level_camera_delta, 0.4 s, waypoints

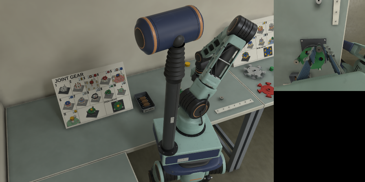R 332 1114 1189, 1 100 1, 57 0 -82, 33. Base. Camera 1224, -2 67 74, 100 2 0

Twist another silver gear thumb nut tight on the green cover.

R499500500500474500500 B500500500
